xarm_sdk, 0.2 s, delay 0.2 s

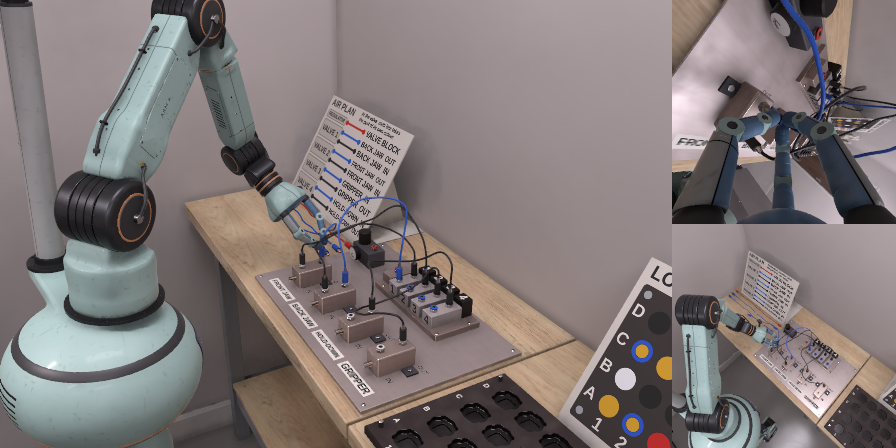R 437 44 91, 32 -65 -69, 3 -72 69, 6, tips 0 -14 147, 6 3 149, -12 4 147. Camera -279 -1015 755, 53 73 -44, 81 -59 -2
arm.set_servo_cartesian([436.6, 43.6, 91.4, 134.9, -12.1, 14.4])
arm.set_gripper_position(36)
arm.move_thumb(0.0, -14.0, 146.7)
arm.move_index(5.8, 3.2, 148.6)
arm.move_middle(-11.6, 4.4, 147.2)

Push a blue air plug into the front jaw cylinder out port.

arm.set_servo_cartesian([436.2, 42.9, 90.5, 135.0, -12.1, 14.4])
arm.set_gripper_position(0)
arm.move_index(2.0, 1.0, 147.2)
arm.move_middle(-2.0, 3.0, 142.5)
